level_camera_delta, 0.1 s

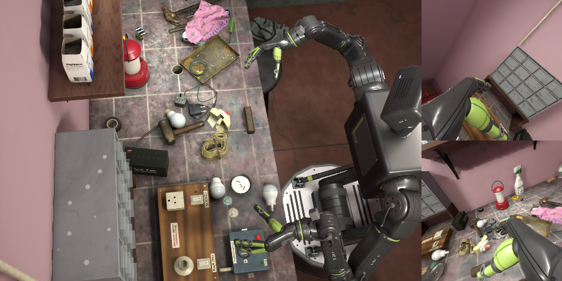R 217 1457 962, -31 59 -74, -91 3 41, 94, tips 15 -6 125, 21 102 125, 4 103 126, -12 104 122, -28 103 103. L 142 1380 381, -84 23 50, 51 -3 86, 96, tips 15 12 123, 21 -106 124, 4 -106 125, -13 -107 122, -28 -104 102. Camera 2425, 2 90 43, 100 -2 0

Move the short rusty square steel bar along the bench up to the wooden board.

R495523491511485502491t500507501i500495501m500499500r500495500l500496502 L502500478499500499500
